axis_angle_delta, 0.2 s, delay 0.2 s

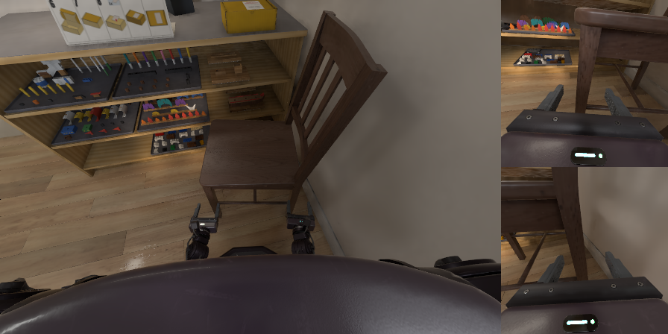R 410 -244 340, 95 -19 -24, -17 -98 8, 80. L 422 178 334, 96 -6 -26, -6 -100 0, 80. Base. Head -3 56. Camera 123 -4 1084, 56 -3 -83, -5 -100 0

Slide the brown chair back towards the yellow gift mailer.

right position: -1.1 0.0 0.2; rotation: -0.12 -0.99 -0.10 0.3
left position: -1.0 0.1 0.3; rotation: -0.03 -1.00 0.05 0.3
base: 0.0 0.0 0.0
